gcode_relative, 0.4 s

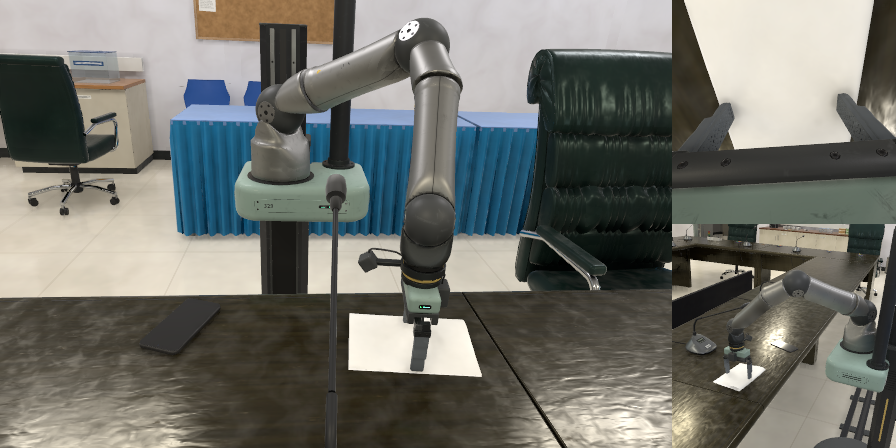R 517 250 767, -7 1 -100, -99 8 7, 110. Camera 1160 68 1239, -92 6 -38, 5 100 4

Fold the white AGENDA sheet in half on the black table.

G91 G1 X-2.6 Y0.3 Z-4.4 A-0.5 B-5.6 C0.0 S110.0
